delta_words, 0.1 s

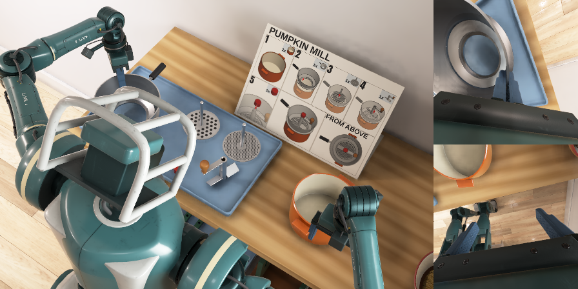R 307 1166 549, 0 100 0, 83 0 -56, 110. L -239 1299 1140, 7 97 -24, -30 25 92, 3. Base. Camera 1393, 3 82 58, 100 -3 0

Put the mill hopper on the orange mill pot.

R right 0 L right 2 up 43 tipnear 1 close 3 B500500500
